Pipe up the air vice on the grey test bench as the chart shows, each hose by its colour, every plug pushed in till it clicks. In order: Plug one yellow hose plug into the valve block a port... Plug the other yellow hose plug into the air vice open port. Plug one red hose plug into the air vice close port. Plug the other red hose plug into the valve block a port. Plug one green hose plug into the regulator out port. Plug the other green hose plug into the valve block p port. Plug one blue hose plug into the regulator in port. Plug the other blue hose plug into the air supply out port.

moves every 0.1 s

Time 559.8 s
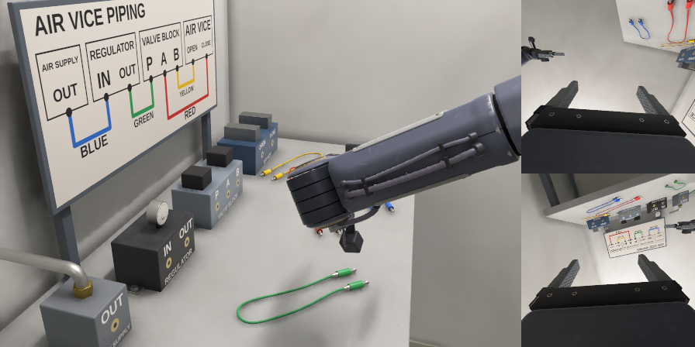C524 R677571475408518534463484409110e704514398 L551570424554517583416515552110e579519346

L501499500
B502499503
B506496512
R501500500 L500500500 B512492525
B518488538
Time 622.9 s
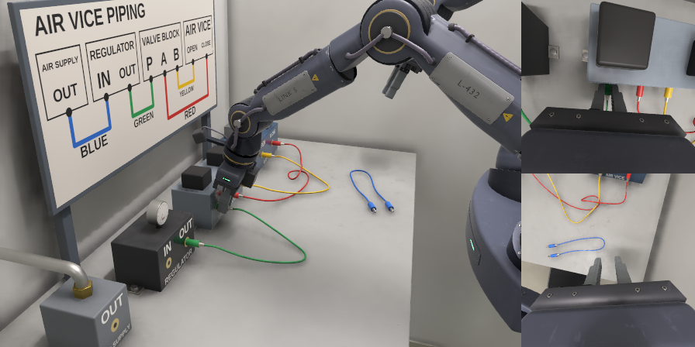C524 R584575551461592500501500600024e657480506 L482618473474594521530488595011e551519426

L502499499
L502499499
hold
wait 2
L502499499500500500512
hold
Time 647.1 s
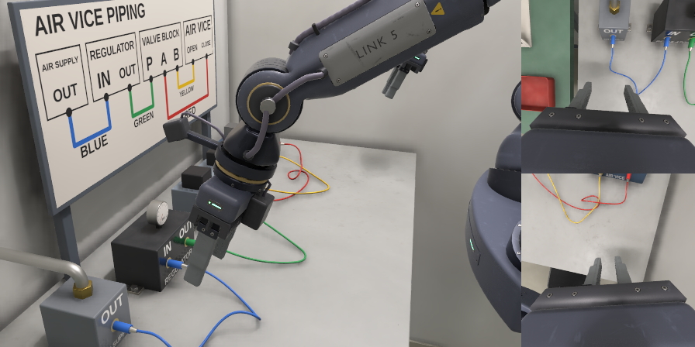C524 R584575551461592500501500600024e657480506 L486583371467594502532509594060e571489365

L519484494502501499500
L509493497
hold
hold
L501499500
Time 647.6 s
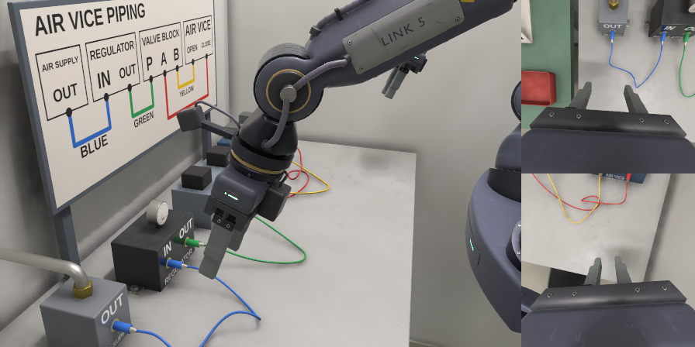C524 R584575551461592500501500600024e657480506 L489580370467594504533507594060e576487363

hold
hold
hold
hold
hold
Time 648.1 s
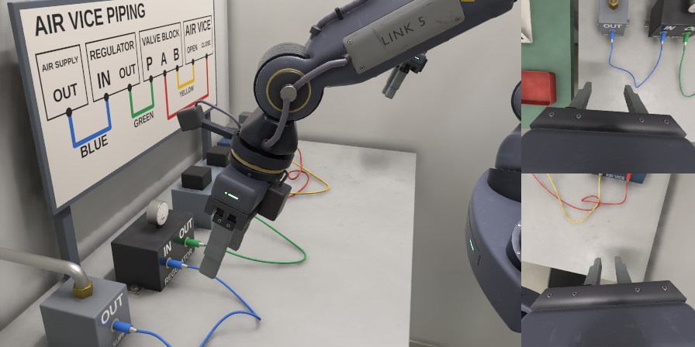C524 R584575551461592500501500600024e657480506 L489580370467594504533507594060e576487363

done
